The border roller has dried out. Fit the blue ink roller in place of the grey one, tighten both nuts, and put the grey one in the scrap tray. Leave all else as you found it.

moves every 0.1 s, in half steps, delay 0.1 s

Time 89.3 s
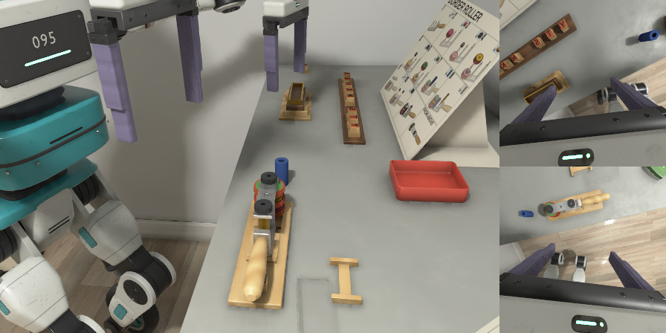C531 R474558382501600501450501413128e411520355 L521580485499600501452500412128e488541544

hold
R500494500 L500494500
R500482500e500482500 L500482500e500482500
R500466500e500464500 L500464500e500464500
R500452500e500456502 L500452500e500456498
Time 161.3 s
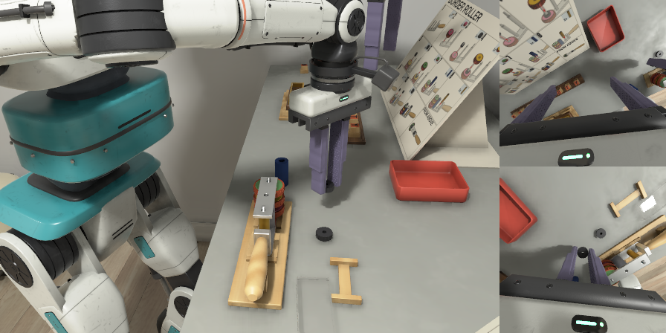C531 R533601401501600501418501443026e475519355 L565563460499600501452501412128e532523520

R498548500
R498542500500500500500
R500526498
hold
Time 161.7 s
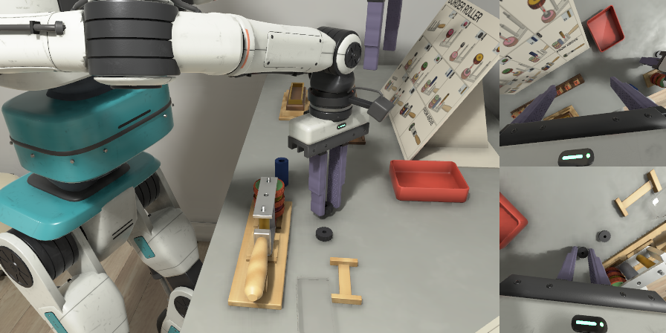C531 R533612401501600501417501444026e476525356 L565562460499600501452501412128e532523520

R500502500
hold
R500502500500500500516
hold
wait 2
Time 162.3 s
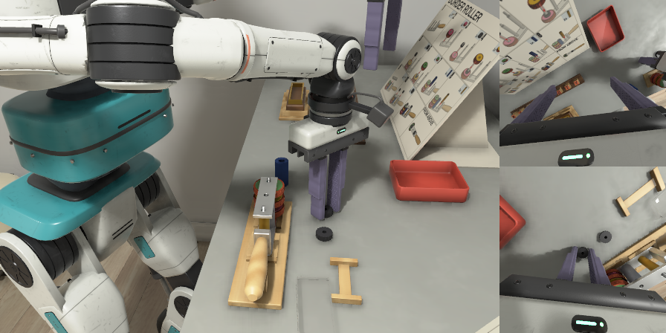C531 R533612401501600501417501444027e476525356 L565563460499600501452501412128e532523520

R500496500
R500474500e498476500
R502446500e496464499
R502422502
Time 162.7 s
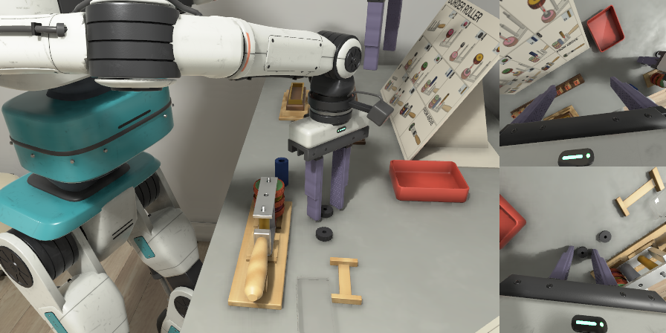C531 R533609401501600501417501444042e475521355 L565563460499600501452500412128e532523520

R496412502500502500500
R485412496500512500500
R470424486500526502500
R440458467500552502500
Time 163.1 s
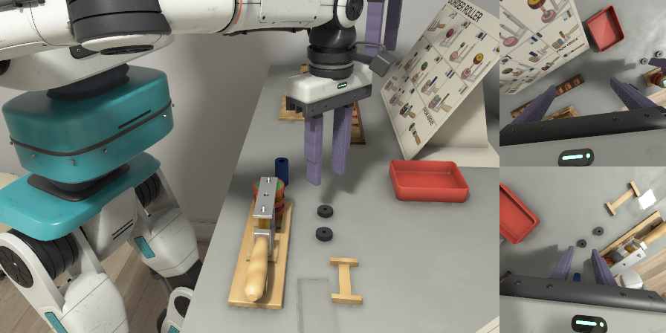C531 R531590400502600501414502449042e472511352 L565563460499600501452500412128e532523520

R411492450500574500500
R405508445500576500500e440466421
R415514450500566502500e444474436
R441524465502546502500e463492458
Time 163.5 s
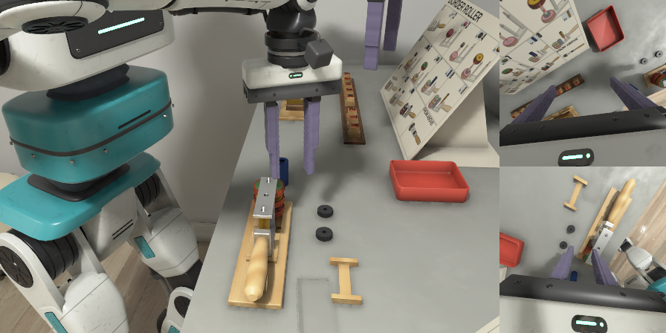C531 R513588390503600500400503498042e460504336 L565562460499600501452500412128e532523520

R469534480500526502500
R489538491500512502500
R498536498500504502481
R498524498
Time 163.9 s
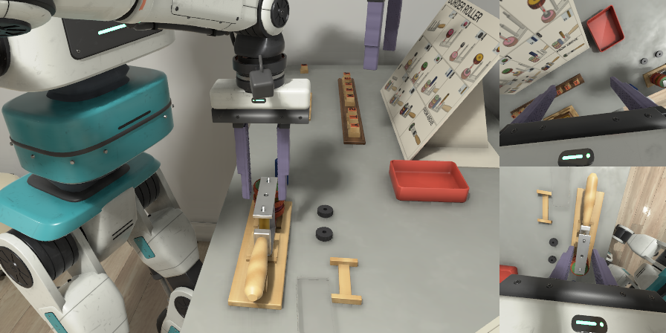C531 R506595386502600500401502516042e458506333 L565563460499600501452500412128e532523520

hold
hold
hold
hold
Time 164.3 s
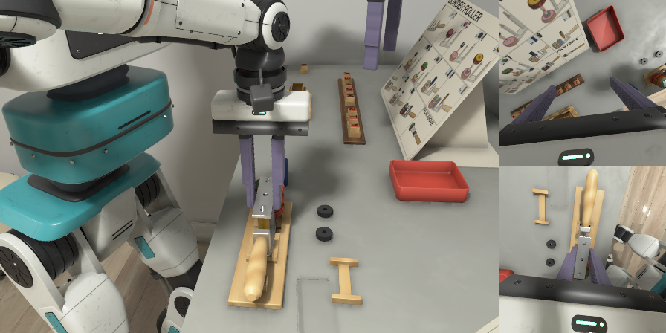C531 R506597386501600500401501516027e458507333 L565563460499600501452501412128e532523520

hold
hold
R502482500
R502466500 L498502496500498500460
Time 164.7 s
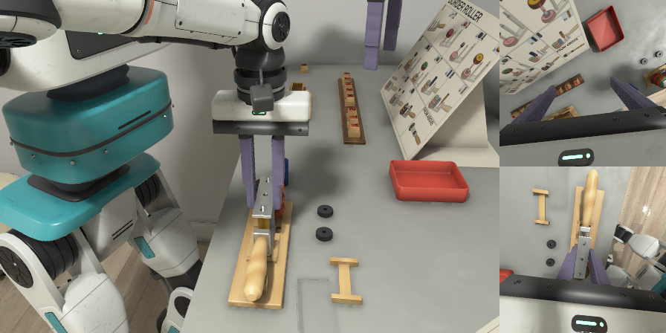C531 R506596386501600500401501516027e458506333 L565563460499600501452501412128e532523520

R503462496 L486506484500486500460e501492496
R506466487 L470512465500472500460e501484494
R520474465 L451518444500456500460e504478485
R533486444 L437524427500442500460e510482471
